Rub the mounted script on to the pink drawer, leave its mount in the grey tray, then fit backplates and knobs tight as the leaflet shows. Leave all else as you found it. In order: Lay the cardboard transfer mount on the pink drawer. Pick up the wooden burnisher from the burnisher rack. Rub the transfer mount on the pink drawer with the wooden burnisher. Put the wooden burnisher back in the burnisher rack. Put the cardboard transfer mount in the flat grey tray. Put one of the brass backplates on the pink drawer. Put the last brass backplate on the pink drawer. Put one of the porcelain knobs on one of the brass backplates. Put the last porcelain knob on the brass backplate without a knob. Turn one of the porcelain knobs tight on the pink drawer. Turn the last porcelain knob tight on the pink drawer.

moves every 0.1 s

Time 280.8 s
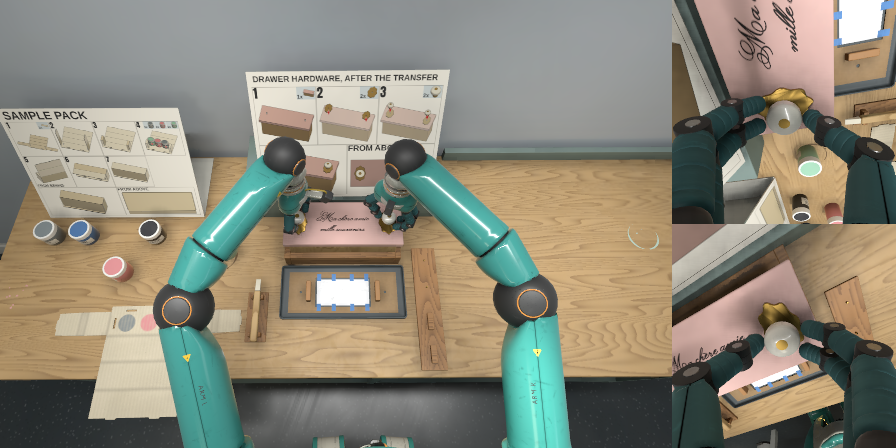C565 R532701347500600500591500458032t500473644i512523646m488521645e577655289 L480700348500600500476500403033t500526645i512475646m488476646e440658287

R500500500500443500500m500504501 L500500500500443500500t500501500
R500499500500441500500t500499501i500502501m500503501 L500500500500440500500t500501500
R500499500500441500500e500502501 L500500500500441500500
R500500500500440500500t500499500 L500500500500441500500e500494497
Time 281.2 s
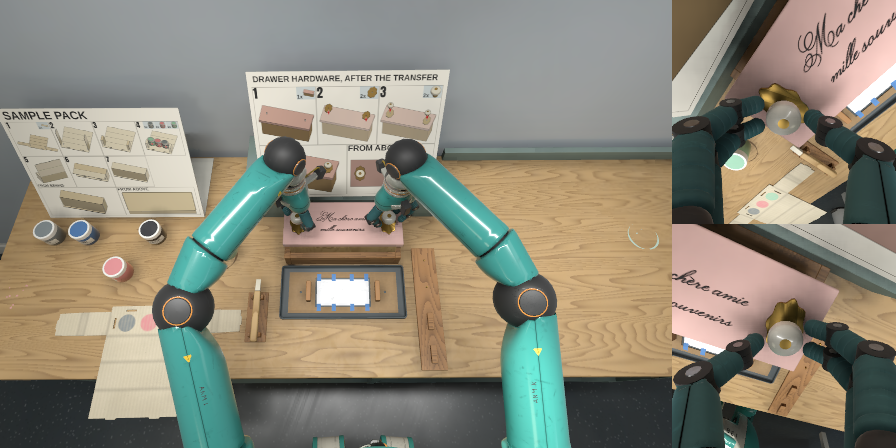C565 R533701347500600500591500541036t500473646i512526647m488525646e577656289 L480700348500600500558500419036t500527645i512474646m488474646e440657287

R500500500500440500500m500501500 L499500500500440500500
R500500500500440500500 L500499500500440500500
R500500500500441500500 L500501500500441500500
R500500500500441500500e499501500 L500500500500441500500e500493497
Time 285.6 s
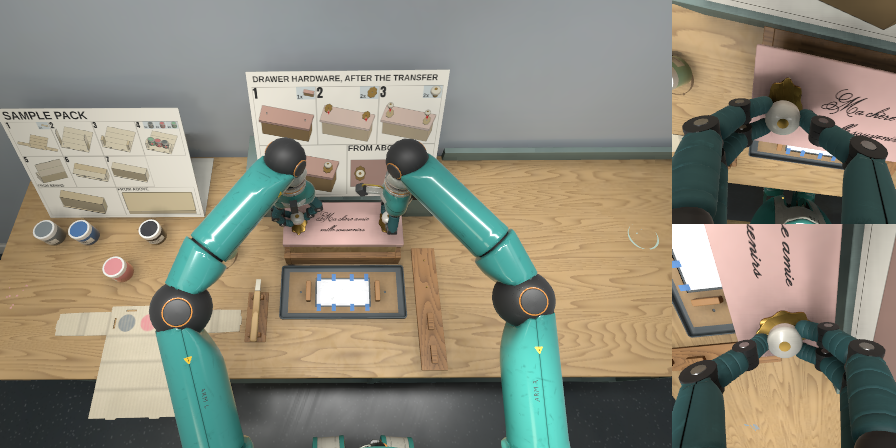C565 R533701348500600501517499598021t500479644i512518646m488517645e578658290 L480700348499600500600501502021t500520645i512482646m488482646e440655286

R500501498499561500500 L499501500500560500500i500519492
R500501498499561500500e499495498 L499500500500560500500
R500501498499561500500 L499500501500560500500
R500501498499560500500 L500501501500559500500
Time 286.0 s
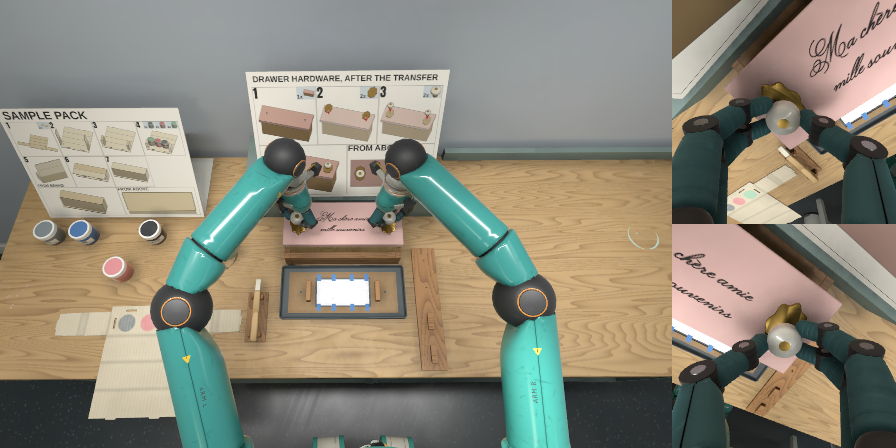C565 R533701347500600501587499548021t500479644i512518646m488517645e577657289 L480700348500600500564500423021t500521645i512482646m488482646e440656287

R501501498499561500500 L500501501500559500500t500474488i500519492m500519492
R501501498499561500500t500519492i500482493m500485494e500495498 L500501501500560500500t500480492i500515495m500515495e500502501
R501501498499560500500t500507498i500494499m500495499 L500500501500559500500t500493498i500505499m500505499
R500501498499556500500t500499500i500501500m500501500 L500500501500556500500t500501500i500499500m500499500
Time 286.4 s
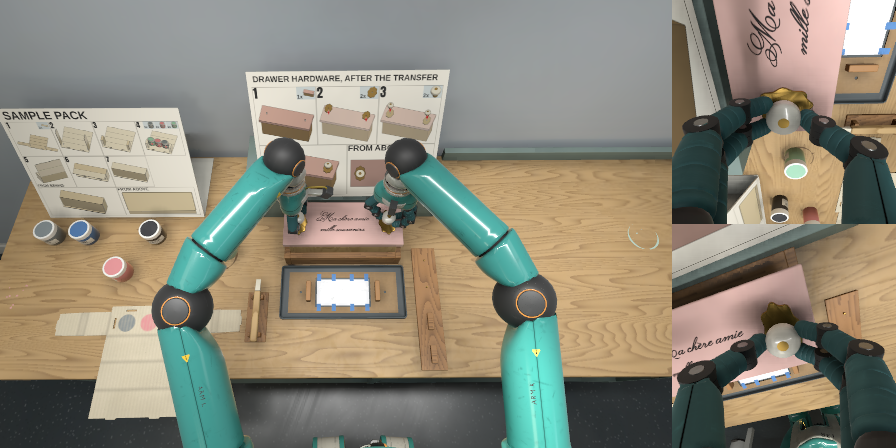C565 R533701347500600500593500463023t500477645i512517646m488517645e577655289 L480700348500600500481500402023t500522645i512482646m488482646e439658287

R500501498500536500500t500499499i500503500m500503500 L500501501500535500500t500502500i500498500m500498500
Rt500499499i500504500m500504500 L500501500500512500500t500502500i500497500m500496500
R500501499500503500500t500498499i500504500m500505500 Lt500503500i500496500m500495500
Rt500499500 Li500496500
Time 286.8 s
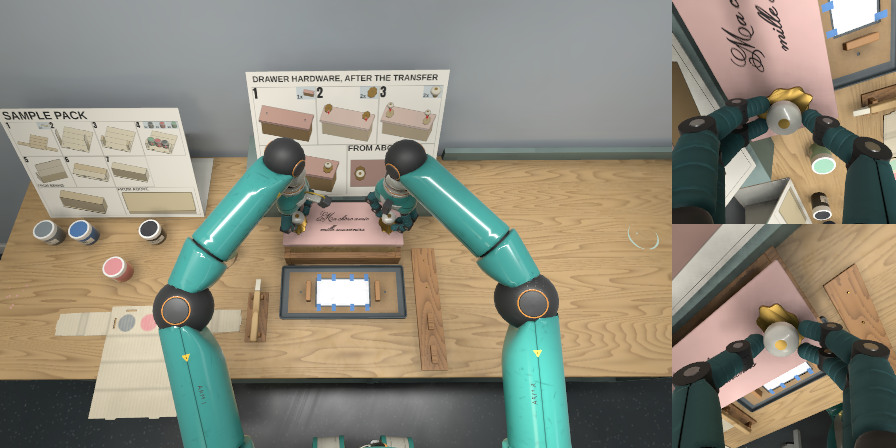C565 R532701346500600500583500444031t500474644i512522646m488521645e577655288 L480701348500600500462500408030t500525645i512478646m488477646e439659288

L500500500500500500500m500498500
R501500500500496500500i500501500 L500500500500497500500i500497500m500498500
R501500501500477500500 L500500500500477500500t500501500i500497500m500498500
R500500501500457500500e499501500 L500500500500456500500
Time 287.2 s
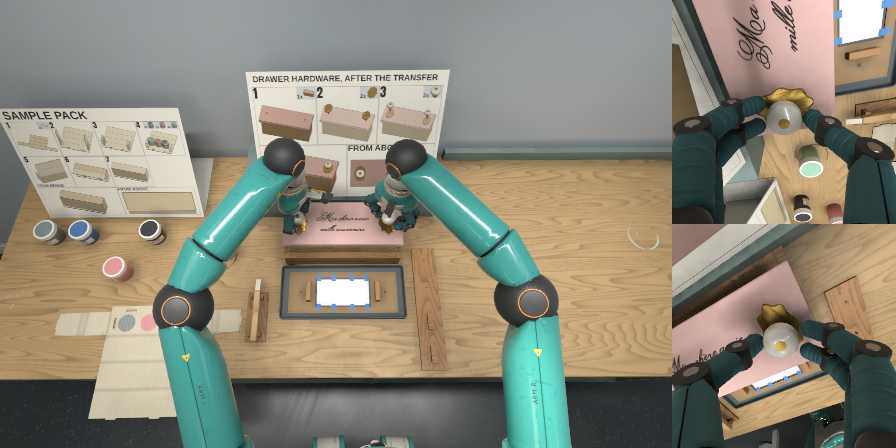C565 R533701347500600500590500457033t500473644i512523646m488522645e577655289 L480701348500600500475500403034t500526645i512475646m488475646e439659288

R500500500500447500500 L500500500500447500500m500498500
R500500499500445500500i500502500m500502500 L500500499500446500500e501494499
R500500500500445500500i500503500m500502501 L501499500500445500500
R500500500500445500500t500500501m500503501 L501499500500445500500
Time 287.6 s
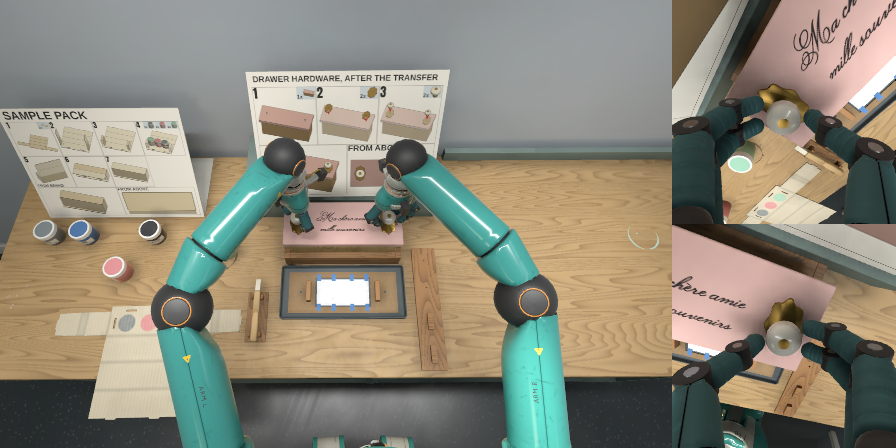C565 R533701347500600500590500545034t500473644i512525646m488524646e578656289 L480700348500600500561500421036t500527645i512474646m488474646e440657287

R500501500500445500500t500499501 L500501500500445500500
R500500500500445500500m500502501e499500501 L500500500500445500500
R500500500500445500500 L500500500500445500500
R500499500500445500500 L501500500500445500500e502493497
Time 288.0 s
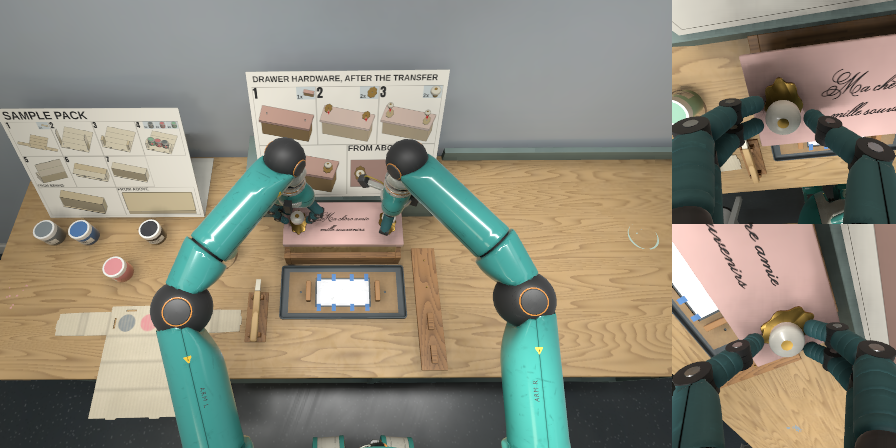C565 R533701347500600500528500596036t500473645i512526646m488526647e578658289 L480701348500600500600500491036t500527645i512474646m488473646e440655287

R500500500500445500500 L500500500500444500500
R500500500500444500500 L500500500500444500500
R500500500500445500500e500501500 L499500500500445500500
R499500500500445500500 L499500500500446500500
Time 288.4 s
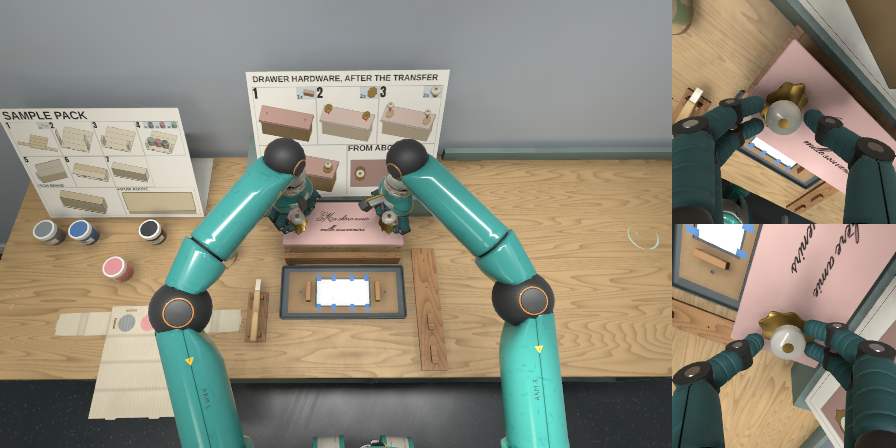C565 R533701348500600500448500585036t500473645i512526646m488526647e578659290 L480701349500600500573500568036t500527645i512474646m488473646e441653286

R500500500500445500500 L500500500500446500500
R500500500500446500500 L500500500500445500500
R500500500500446500500e500500500 L500500500500445500500e503492497
R500500500500445500500 L500500500500445500500
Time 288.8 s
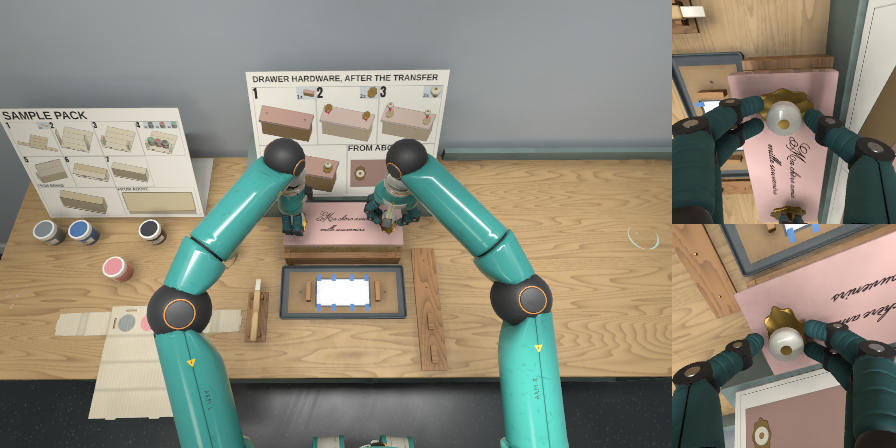C565 R532701348500600500402500520036t500473645i512526646m488526647e578660290 L480701349500600500500500600036t500527645i512474646m488473646e441651285

R500500500501445500500 L500500500500445500500
R500501500500444500500 L500501500500445500500
R500500501500445500500e499500500 L500500501500445500500
R500500500500445500500 L500500500500445500500
